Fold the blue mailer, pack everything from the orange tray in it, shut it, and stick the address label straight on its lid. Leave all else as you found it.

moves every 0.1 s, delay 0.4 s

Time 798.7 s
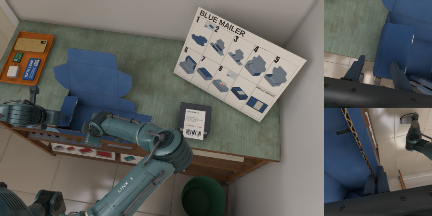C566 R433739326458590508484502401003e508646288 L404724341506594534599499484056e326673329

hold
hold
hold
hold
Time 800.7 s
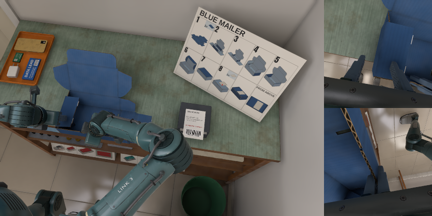C566 R433739326458590508484502401003e508646288 L405725341507594534599498484056e326673329

L489490502
L488492502
L488493502
L493496501
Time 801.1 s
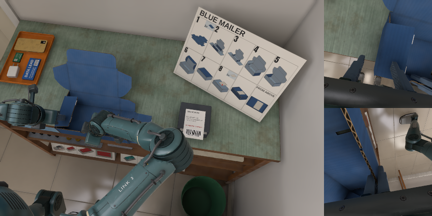C566 R433739326457590508484501401003e508646288 L402722341506594533599500484058e324671329

hold
hold
L500500505503505498505
L500501511506511496511
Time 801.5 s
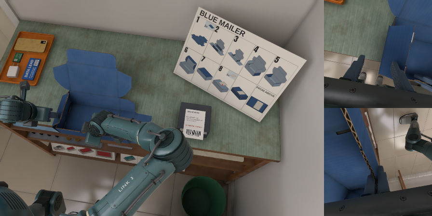C566 R433739326457590508484501401003e508646288 L397719342506594533599500483058e319669329

L499501514507512496500
L499501513507512496505
L500501513508512495500
L500502513508512495505
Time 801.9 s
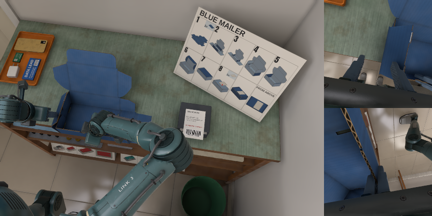C566 R433739326457590508484501401003e508646288 L397718343509593536598499478067e316669328

L499502513507512495500
L499502513507512495505
L499502512507512495500
L499502512507512494505
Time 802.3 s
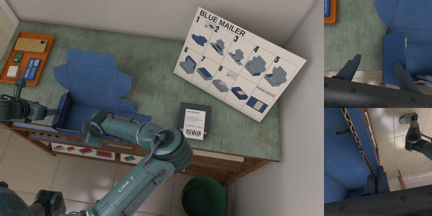C566 R433739326457590508484501401003e508646288 L397719349523587543592496460078e308668325

L500502512506512494500
L500502512506512493504
L501503512505512493500
L501504511505512493504
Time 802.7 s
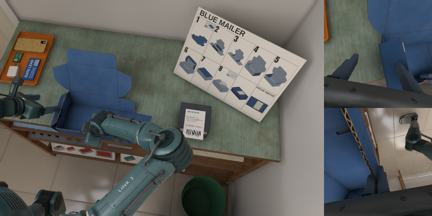C566 R433739326457590508484501401003e508646288 L397719354538580546582494443088e300668320

L501503511504512492500
L501503511504511491504
L502503512504511491500
L503505510503511491503e501486505
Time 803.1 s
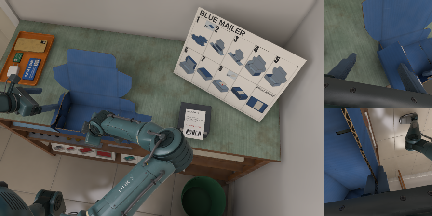C566 R433739326457590508484501401003e508646288 L397720359554572544569492428096e295668316

L503504507502509493500
L503502505501507494500
L506503503501506495500
L502503506502505496503e527456522
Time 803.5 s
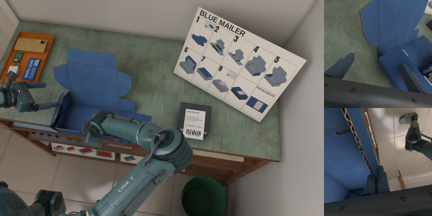C566 R433739326457590508484501401003e508646288 L397722364570561537554488417104e293664316

L499503510502507495500e539451524
L498503513502510493500
L502505509501513493500e527495512
L505505506501513493503
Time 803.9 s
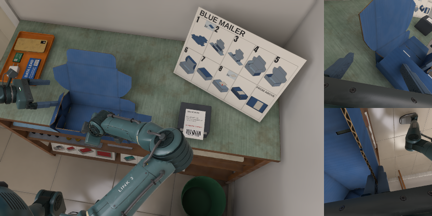C566 R433739326457590508484501401003e508646288 L399723365579553530544485411107e300651323

L506504504500513493500e517514507
L508504503500513494500
Re499502501 L509504503500513495500e517519505
L510503502500513496500
